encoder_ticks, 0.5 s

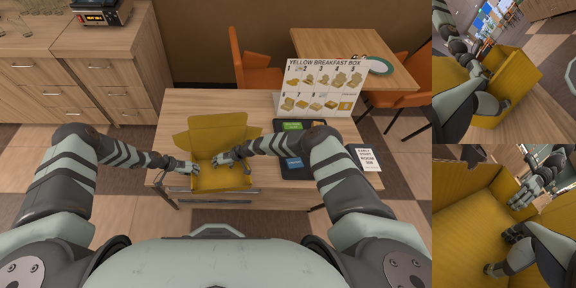R joints 74 14 41 67 0 -17 -109, 454 -33 754, 1 1 -100, 5 100 1, 61, tips 13 1 104, 18 76 105, 4 74 105, -11 77 102. L joints 80 25 20 81 -28 -16 -106, 408 120 769, 1 -16 -99, -10 98 -16, 11, tips 14 -43 101, 18 -66 105, 3 -67 104, -10 -68 102. Torso joints 837. Base. Head 0 60. Camera 119 1 1554, 50 0 -87, 0 -100 0
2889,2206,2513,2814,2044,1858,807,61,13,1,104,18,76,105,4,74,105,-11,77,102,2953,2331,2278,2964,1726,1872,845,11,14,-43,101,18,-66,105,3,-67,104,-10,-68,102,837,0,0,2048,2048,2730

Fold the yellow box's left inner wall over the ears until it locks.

2871,2199,2509,2792,2045,1854,804,60,13,4,104,18,75,106,4,76,105,-11,77,102,2941,2342,2288,2952,1700,1851,843,0,19,-79,75,17,-46,101,3,-61,103,-10,-67,103,836,0,0,2048,2048,2730
